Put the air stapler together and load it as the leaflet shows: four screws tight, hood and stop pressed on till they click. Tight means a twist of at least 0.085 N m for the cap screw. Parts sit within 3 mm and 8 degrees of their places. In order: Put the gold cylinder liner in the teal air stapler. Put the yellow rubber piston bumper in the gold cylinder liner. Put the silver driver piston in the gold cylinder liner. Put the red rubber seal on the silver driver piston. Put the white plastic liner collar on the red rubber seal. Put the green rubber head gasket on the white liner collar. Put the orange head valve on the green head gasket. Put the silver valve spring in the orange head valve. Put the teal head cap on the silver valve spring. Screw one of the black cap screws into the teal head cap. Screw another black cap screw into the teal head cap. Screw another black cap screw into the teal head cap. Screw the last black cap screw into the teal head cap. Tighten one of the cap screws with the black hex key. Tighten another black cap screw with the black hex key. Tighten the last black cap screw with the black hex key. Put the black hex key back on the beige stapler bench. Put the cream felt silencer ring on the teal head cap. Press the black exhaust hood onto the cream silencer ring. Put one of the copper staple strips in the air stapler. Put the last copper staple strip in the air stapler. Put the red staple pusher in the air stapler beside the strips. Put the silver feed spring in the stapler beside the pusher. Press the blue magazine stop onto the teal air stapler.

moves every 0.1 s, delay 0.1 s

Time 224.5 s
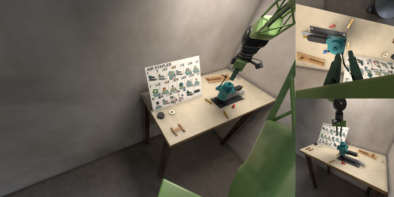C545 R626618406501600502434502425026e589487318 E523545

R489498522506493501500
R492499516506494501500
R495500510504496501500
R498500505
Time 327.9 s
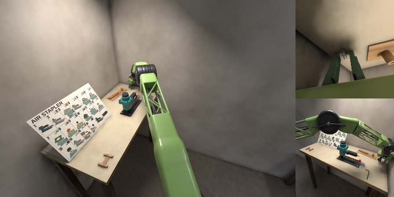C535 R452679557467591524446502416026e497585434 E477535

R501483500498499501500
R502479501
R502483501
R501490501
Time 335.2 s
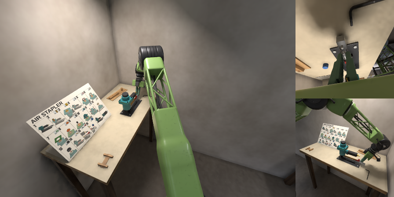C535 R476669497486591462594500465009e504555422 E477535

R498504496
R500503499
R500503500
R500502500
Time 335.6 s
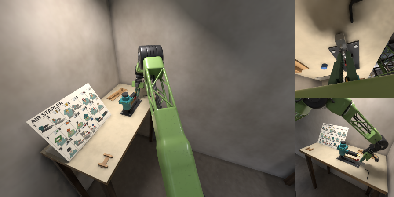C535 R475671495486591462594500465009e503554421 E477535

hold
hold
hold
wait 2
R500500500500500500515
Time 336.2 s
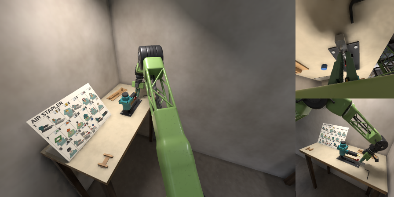C535 R475671495486591462594500465009e503554421 E477535

R500500500500500500505
hold
R501501500
hold
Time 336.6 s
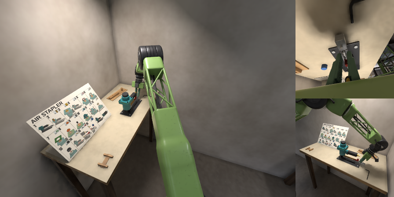C535 R475671495486591462594500465015e503554421 E477535

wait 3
R500496500
R500490500
R500480500
R499471500
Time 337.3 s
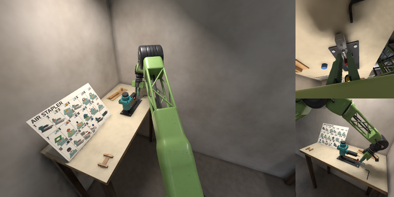C535 R475669495486591462594500465015e503554421 E477535

R496466499501500499500
R490465496503500499500
R479468493506500498500
R469472489510500496529
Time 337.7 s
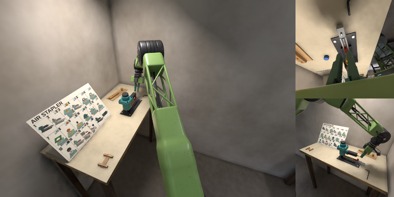C535 R473656494486592464594500465015e503546416 E477535

R460486488513500495500
R457501486514500495500
R459520487513501495500
R462532488512501495500
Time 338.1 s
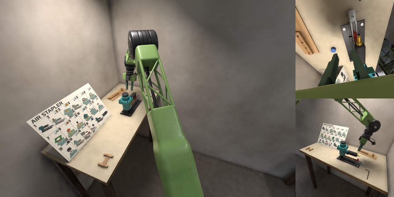C535 R458650489492598480594500465042e492534404 E477535

R466538490511500496500
R470536491510500497500
R479527493507500498500
R486516496505500498500
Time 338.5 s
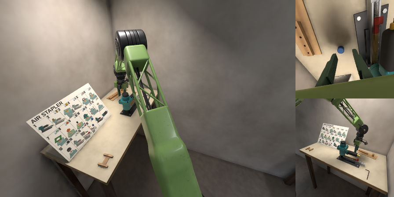C535 R443665485499600496593500464044e480534400 E477535

R494507499
R498502500
hold
hold
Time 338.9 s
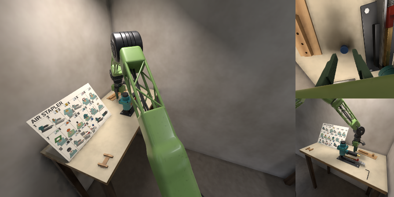C535 R439669484500600500593500464044e476536400 E477535

hold
hold
R500506500
R500512500
R500520501
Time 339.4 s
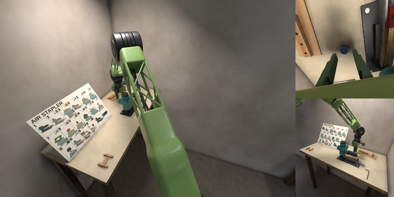C535 R439671484500600500593500464044e476536400 E477535

R500523501
R499519501
R500510500
R500504500
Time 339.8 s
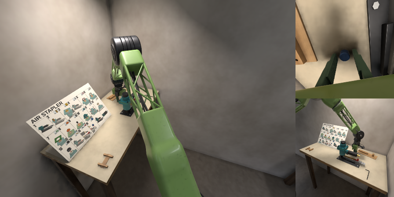C535 R439678484500600500593500464044e475541403 E477535

hold
hold
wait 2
R500500500500500500460
R500500500500500500460
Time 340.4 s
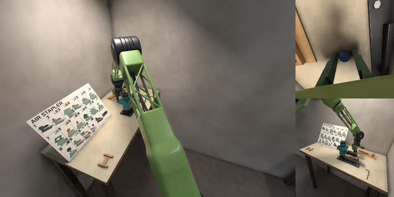C535 R439679484500600500593500464044e475541403 E477535

R500500500500500500460
R500500500500500500465
hold
hold
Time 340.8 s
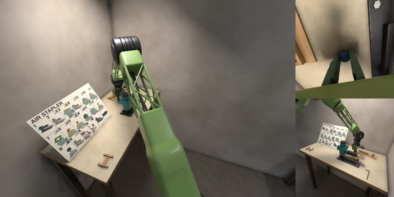C535 R439679484500600500593500464026e475541403 E477535

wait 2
R500495500
R502489500
R508478503
R515470508
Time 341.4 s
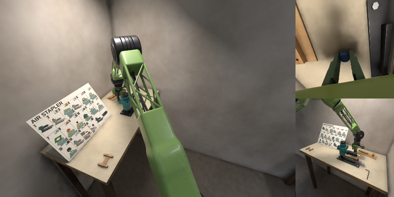C535 R440676484500600500593500464026e476539402 E477535

R525463513
R533461517
R538462519
R540466519
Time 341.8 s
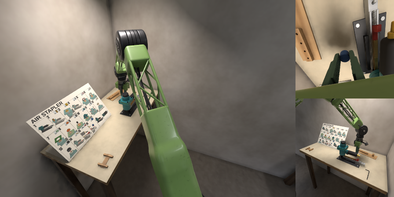C535 R449663489500600500593500464026e483533400 E477535

R542480521
R543495521
R540515520
R534529517
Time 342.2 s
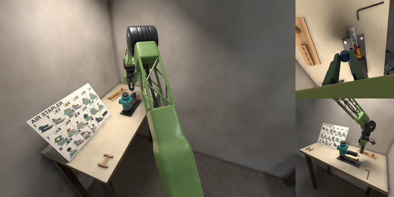C535 R467653498500600500593500464026e495531403 E477535

R523533512
R514529507
R506518503
R502510501
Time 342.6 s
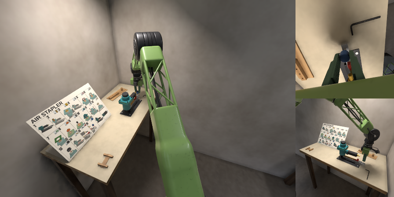C535 R478665503500600500593500464026e500538410 E477535

R500503500
hold
hold
hold
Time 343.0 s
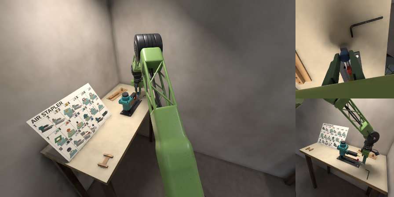C535 R478668503500600500593500464026e500539411 E477535

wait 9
R499500499
hold
R500500500
hold
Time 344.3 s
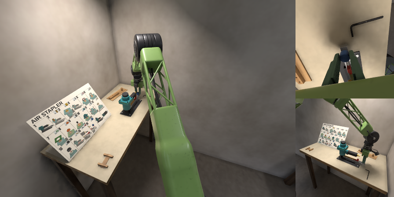C535 R478668503500600500593500464026e500539411 E477535

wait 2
R500501500
R500503500
R500506500
R500507500
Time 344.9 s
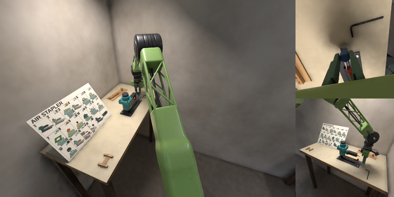C535 R478669503500600500593500464026e500539411 E477535

R500507500
R500507500
R500506500
R500505500
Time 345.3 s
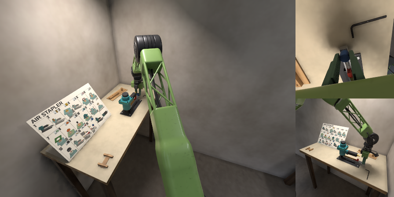C535 R478672503500600500593500464026e500541412 E477535

hold
hold
hold
hold
hold
R500503500
R500502500
R500500500
R500499500
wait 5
R500498500500500500515
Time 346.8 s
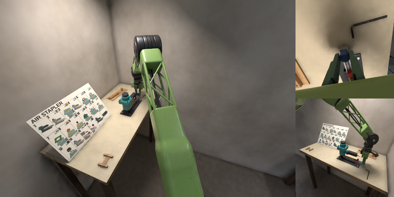C535 R478672503500600500593500464026e500541412 E477535

R500498500500500500507
hold
hold
R500501500
hold
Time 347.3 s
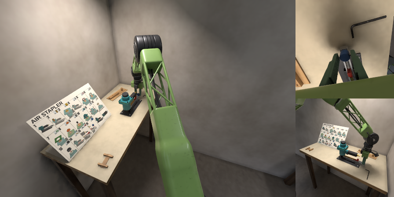C535 R478671503500600500593500464033e500541412 E477535

hold
R500496500
R500491500
R500483500
R500475501
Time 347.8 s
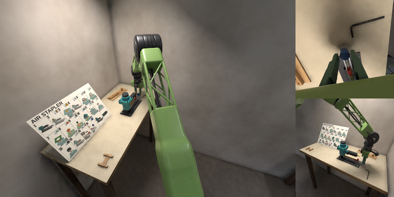C535 R478669503500600500593500464033e500540411 E477535

R502467504
R503463508500500500527
R505462512
R505463514
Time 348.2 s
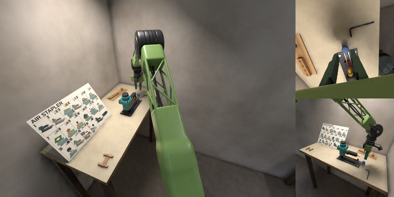C535 R479655506500600500593500464037e501535408 E477535

R505472512
R503484508
R502493504
hold
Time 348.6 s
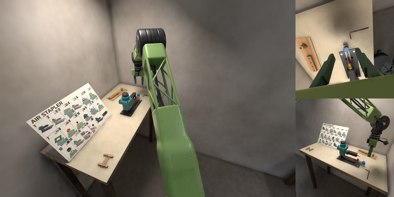C535 R481644510500600500593500464060e503533407 E477535

R500500501
hold
hold
hold
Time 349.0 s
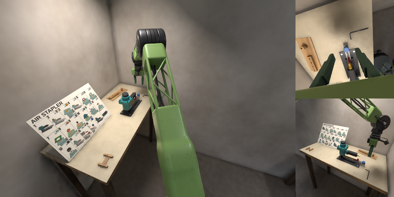C535 R481644510500600500593500464060e503534407 E477535

hold
hold
hold
hold
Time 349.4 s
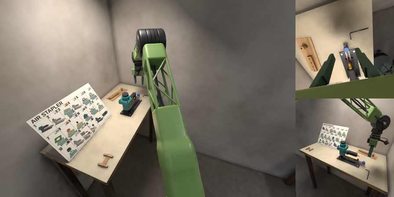C535 R481644510500600500593500464060e503534407 E477535

done
